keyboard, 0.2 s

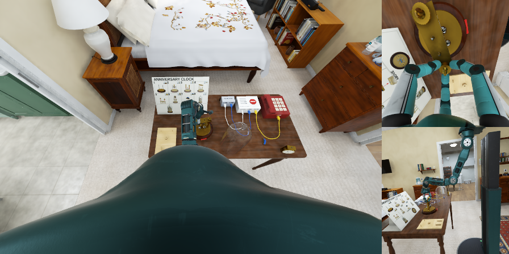R 33 762 451, 0 100 0, -64 0 -77, 23, tips 0 -20 153, 17 10 153, -17 10 153. Base. Head -3 62. Camera 917, 0 89 46, 100 0 0

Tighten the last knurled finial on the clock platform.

> e23 x17 thumb 0 5 -3 index -8 -4 -3 middle 7 -4 -4
